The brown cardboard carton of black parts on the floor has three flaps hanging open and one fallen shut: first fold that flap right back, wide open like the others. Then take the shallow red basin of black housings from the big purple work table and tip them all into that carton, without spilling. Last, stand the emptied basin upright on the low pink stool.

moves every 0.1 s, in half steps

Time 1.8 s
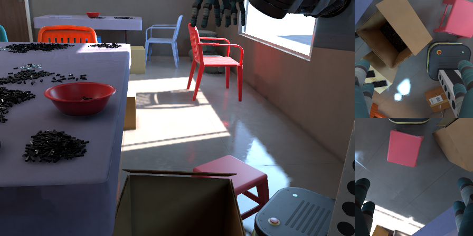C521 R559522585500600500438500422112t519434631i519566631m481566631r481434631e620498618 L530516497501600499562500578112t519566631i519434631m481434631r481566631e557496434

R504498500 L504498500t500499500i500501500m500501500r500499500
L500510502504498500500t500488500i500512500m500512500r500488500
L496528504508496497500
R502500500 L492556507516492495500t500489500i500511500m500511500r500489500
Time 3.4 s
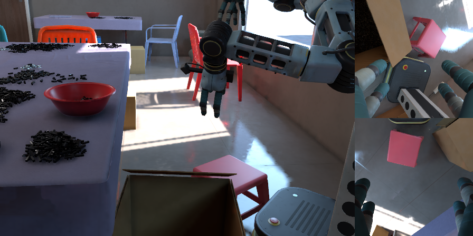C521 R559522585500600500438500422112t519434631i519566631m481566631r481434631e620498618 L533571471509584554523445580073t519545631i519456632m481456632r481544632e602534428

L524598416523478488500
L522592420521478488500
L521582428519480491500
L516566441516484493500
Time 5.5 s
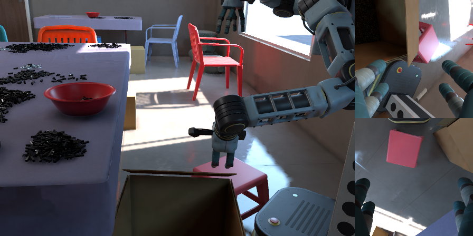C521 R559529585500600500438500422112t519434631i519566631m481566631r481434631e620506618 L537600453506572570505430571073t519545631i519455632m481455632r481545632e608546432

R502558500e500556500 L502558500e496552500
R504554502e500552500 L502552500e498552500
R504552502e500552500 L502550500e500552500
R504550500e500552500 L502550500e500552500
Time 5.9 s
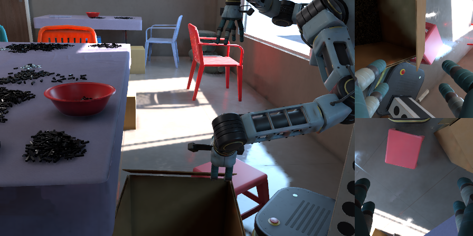C521 R559539585500600500438500422112t519434631i519566631m481566631r481434631e620515618 L538610453506572570505430571073t519545631i519455632m481455632r481545632e608556432

R502552500e498552498 L502550500e498552500
R502548500e498550498 L502548500e500552500
R502550500e500552498 L502550500e498552500
R502550500e500552498 L502548500e498552500
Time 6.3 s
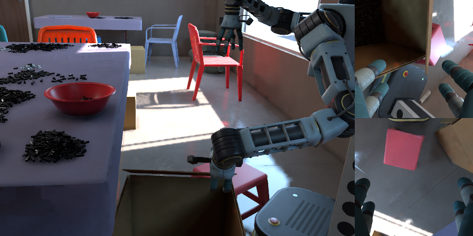C521 R559548585500600500438500422112t519434631i519566631m481566631r481434631e620524618 L538618453506572570505430571073t519545631i519455632m481455632r481545632e608564432

R502548500e500550498 L502548500e498550500
R502546500e500548498 L500546500e500550500
R502548502e500550500 L500548500e500550498
R504548502e500552500 L502548500e500552498
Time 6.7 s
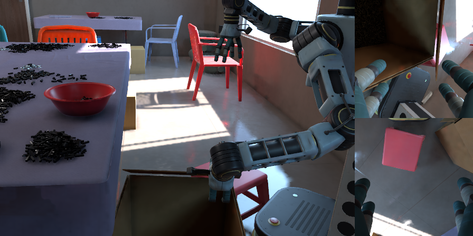C521 R559557585500600500438500422112t519434631i519566631m481566631r481434631e620533618 L537627453506572570505430571073t519545631i519455632m481455632r481545632e608573432

R504542502e498548498 L502540500e502552498
R504528500e498536498 L502528500e502540500
R502514500
hold
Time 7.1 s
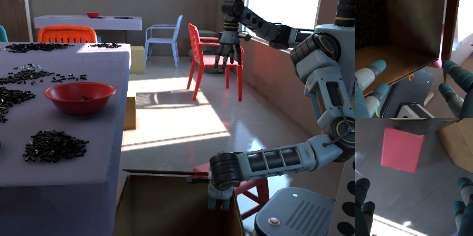C521 R559562585500600500438500422112t519434631i519566631m481566631r481434631e620539618 L537633453506572570504430572073t519545631i519455632m481455632r481545632e608580432

hold
L502502504
L501514518
L503528534
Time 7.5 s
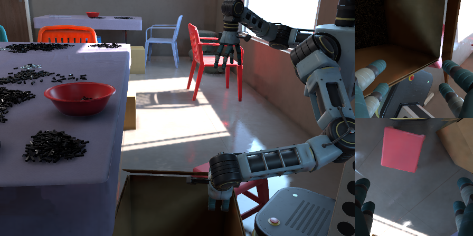C521 R559563585500600500438500422112t519434631i519566631m481566631r481434631e620539618 L537634454506572570505430571073t519545631i519455632m481455632r481545632e608581432

L504544550
L503554562500500502500
L503560568
L503556572
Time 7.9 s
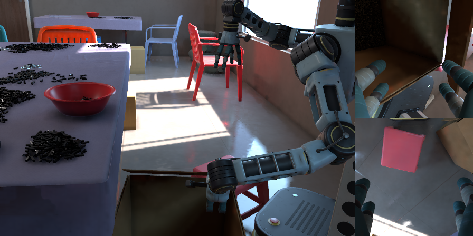C521 R559563585500600500438500422112t519434631i519566631m481566631r481434631e620539618 L538644465506572570505430571073t519545631i519455632m481455632r481545632e608584436

L506538576
L506510580496500502500
L506478580494500502500
L506458582490500501500
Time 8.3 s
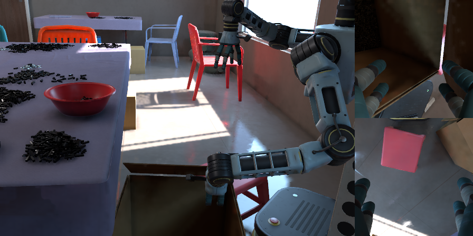C521 R559563585500600500438500422112t519434631i519566631m481566631r481434631e620539617 L538645478505573568506432573073t519545631i519455632m481455632r481545632e610587439

L505458590488500501500e507506508
L506470602488500501500e497514512
R502500500 L504492610488500501500e488522521
L504510612486500501500
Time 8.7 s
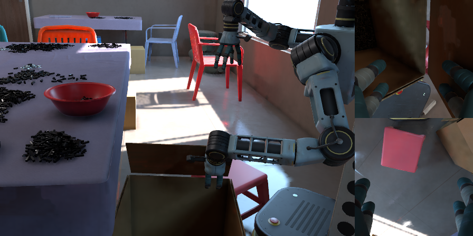C521 R559563585500600500438500422112t519434631i519566631m481566631r481434631e620539617 L539641495505579562505438578074t519545631i519455632m481455632r481545632e610589440

L504528610486500501500t500501500
L504538604486500503500
L505548594488500503500
L504554584488500503500
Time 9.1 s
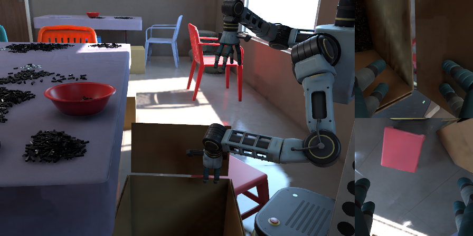C521 R559563585500600500438500422112t519434631i519566631m481566631r481434631e620539617 L539649513505583555506445583074t519545631i519455632m481455632r481545632e604593445

L503562568488500503500e479530546
L502568552488498503500e483528545
L502570532488500501500e489522539
L503568518490500501500
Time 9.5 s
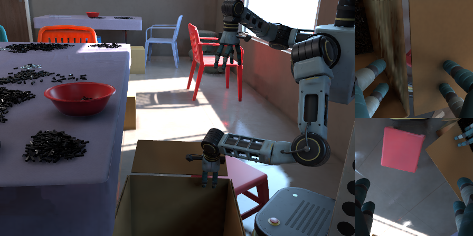C521 R559563585500600500438500422112t519434631i519566631m481566631r481434631e620539617 L539660521504587549506451587075t519546631i519455632m481455632r481545631e601598453

L502562504488500501500
L500556494486498503500
L501544484484498503500t500499500
L500530478484500503500r500500499
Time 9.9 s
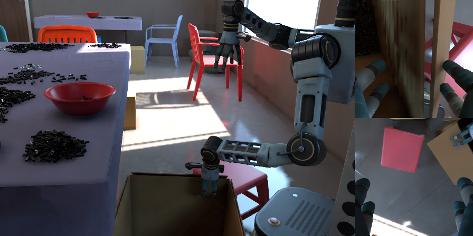C521 R559563585500600500438500422112t519434631i519566631m481566631r481434631e620539617 L539670520504591542506457590074t519546631i519455632m481455632r481546631e599599456

L500518472484500501500r500499499
L500508468488500501500
L499504466490500501500
L500500468492500501500r500498500
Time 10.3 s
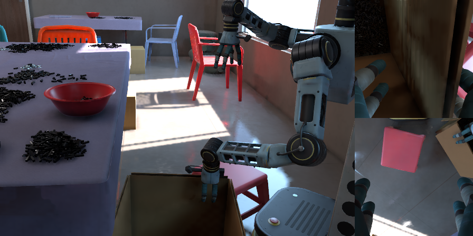C521 R559563585500600500438500422112t519434631i519566631m481566631r481434631e620539617 L539672515503593536506464593074t519545631i519455632m481455632r481547630e598599455

L500498476
Lr500497501
Lr500496501
L500498496r500495501
Lr500494501
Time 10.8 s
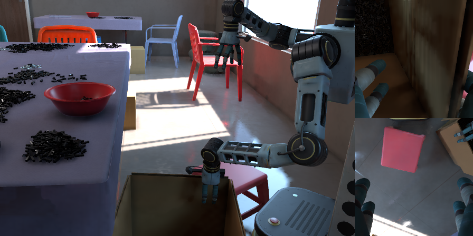C521 R559563585500600500438500422112t519434631i519566631m481566631r481434631e620539617 L539672513503594534506466594075t519546631i519455632m481455632r481548631e598598453

L500496500t500498500r500493501
L499488512506500500500
L500474524510500499500r500493501e505504508
L500446524512500499500e508500499
L501420516514500499500r500499500
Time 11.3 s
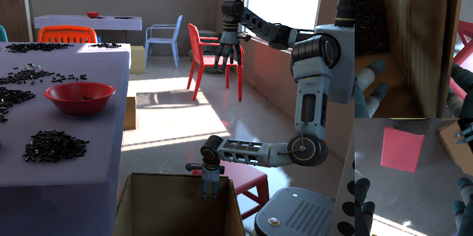C521 R559563585500600500438500422112t519434631i519566631m481566631r481434631e619539617 L539668516503593537506463593073t519544631i519455632m481455632r481542632e599598454

L496400504514498501500t500501500r500503499
L486392495514492501500
L463390485512480499500e497490484
L440394476510468499500e488496495
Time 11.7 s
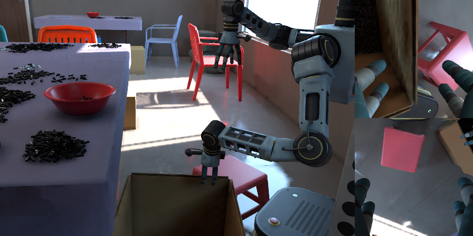C521 R559563585500600500438500422112t519434631i519566631m481566631r481434631e620539617 L536651515501590544502456590074t519545631i519455632m481455632r481544631e600596449

L424396470508460501500r500501500e482500503
L417398466508456501500e474502506
L413398464508454503500
L413396466510454505500
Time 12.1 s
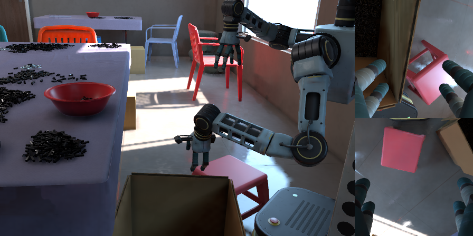C521 R559563585500600500438500422112t519434631i519566631m481566631r481434631e620539617 L522633510489587547481451585074t519545631i519455632m481455632r481545631e596596450

L417396466511454507500
L421394464511454509500
L423394464511454509500e459498513
L423394464511454509500e455498515
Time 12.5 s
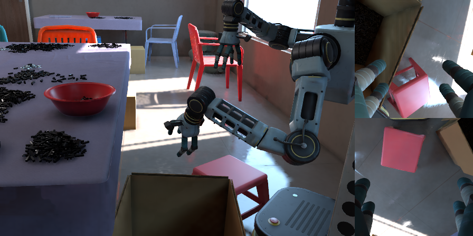C521 R559563585500600500438500422112t519434631i519566631m481566631r481434631e620539617 L508615504472583548461445574074t519545631i519455632m481455632r481545631e590595451

L423394464511456511500e449494516
L423394464511456511500e443488514
L423394466511454511500e439484513
L423396468511454511500e433480513
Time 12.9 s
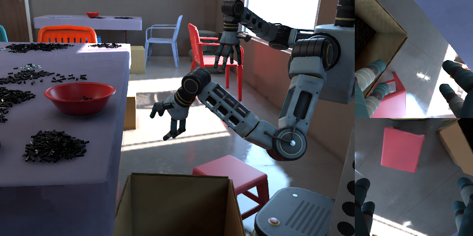C521 R559563585500600500438500422112t519434631i519566631m481566631r481434631e620539617 L494597497456579543447438558074t519545631i519455632m481455632r481545631e581594453

L423396468511454511500e431474511
L423394468511454511500e429466511
L421392468511456511500e427458510
L422394470509456511500e427452510
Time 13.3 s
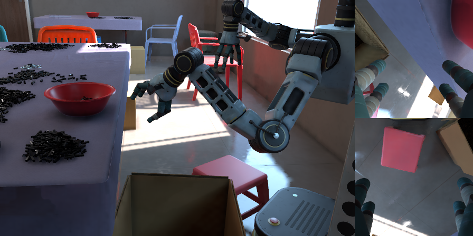C521 R559563585500600500438500422112t519434631i519566631m481566631r481434631e620539617 L479579491441573534437432537074t519545631i519455632m481455632r481545631e568588455

L428402471507460512500e434452509
L436414473505464512500
L452432477505472512500
L465450485503478510500
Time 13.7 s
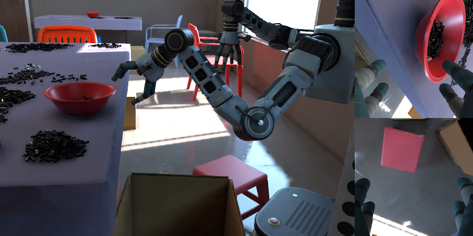C521 R559563585500600500438500422112t519434631i519566631m481566631r481434631e620539618 L467564486431568523435427521074t519545631i519455632m481455632r481545631e558580456

L481470491
hold
hold
hold
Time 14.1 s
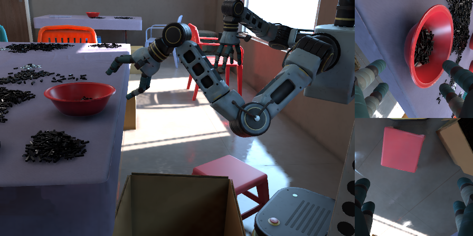C521 R559563585500600500438500422112t519434631i519566631m481566631r481434631e620539618 L465561485428566520436425517074t519545631i519455632m481455632r481545631e556578456

hold
L492510505t500488500i500511499m500511499r500487500
L480522505
L465538509t500488500i500511500m500511500r500488500
L457548511t500488500i500512500m500512500r500488500
